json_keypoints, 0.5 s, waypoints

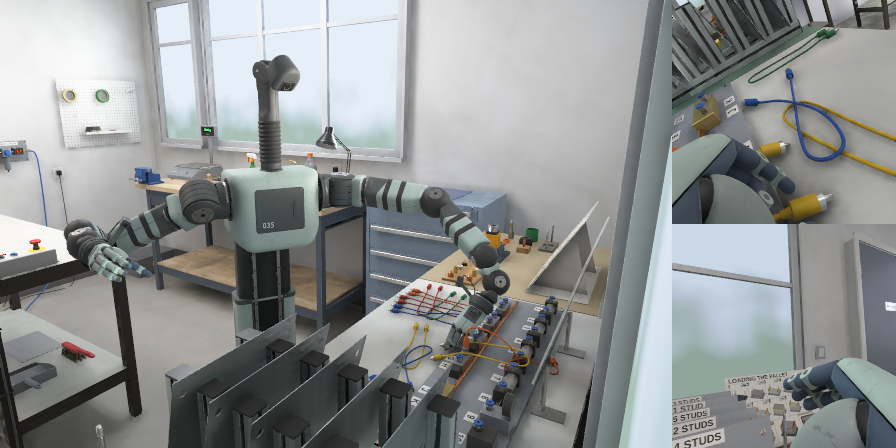R 447 -390 322, 56 72 -41, 81 -37 45, 81, tips 13 -10 103, 18 89 104, 3 90 105, -11 90 102. L 487 342 19, -32 -22 -92, -54 84 -2, 16, tips 12 -19 104, 13 -60 106, 5 -36 62, -8 -34 55. Base. Camera 1384 -378 632, -89 39 -25, 40 91 -1
{"right": {"points": [379.8, -476.3, 370.7, 406.3, -371.0, 299.0, 487.8, -408.5, 344.5], "thumb": [12.5, -10.3, 103.3], "index": [17.7, 89.0, 104.3], "middle": [3.3, 89.6, 105.3], "ring": [-10.5, 89.9, 102.2]}, "left": {"points": [524.6, 368.9, 129.6, 476.9, 357.4, 18.6, 496.3, 327.0, 19.4], "thumb": [12.4, -19.5, 104.3], "index": [12.7, -59.8, 105.6], "middle": [5.4, -36.5, 62.0], "ring": [-8.4, -33.7, 55.4]}, "base": [0.0, 0.0, 0.000]}

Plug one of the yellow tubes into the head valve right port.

{"right": {"points": [379.8, -476.4, 370.5, 406.2, -371.0, 298.9, 487.7, -408.6, 344.3]}, "left": {"points": [525.2, 369.3, 128.0, 479.9, 354.2, 17.1, 494.6, 330.9, 17.7], "thumb": [12.4, -24.5, 104.3], "index": [12.7, -53.8, 105.6], "middle": [5.4, -36.5, 61.6], "ring": [-8.4, -33.8, 55.1]}}
